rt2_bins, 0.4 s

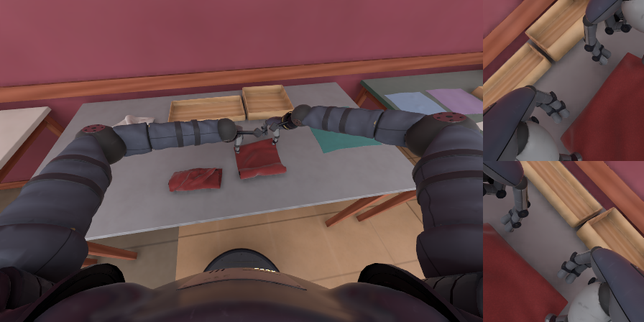R 647 -130 38, -1 6 -100, 87 50 2, 50, tips 15 14 125, 24 80 125, 6 80 125, -10 40 66, -21 39 60. L 601 12 38, 1 -6 -100, -99 11 -2, 50, tips 15 -14 124, 24 -79 126, 7 -79 126, -10 -40 66, -21 -39 59. Base. Head 0 54. Camera 123 0 584, 58 0 -81, 0 -100 0

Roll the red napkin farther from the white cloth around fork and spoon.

0 130 129 122 128 128 128 122 128 128 128 128 128 128 128 128 128 128 128 128 128 128 128 132 128 122 128 130 128 122 128 128 128 128 128 128 128 128 128 128 128 128 128 128 128 128 128 128 128 128
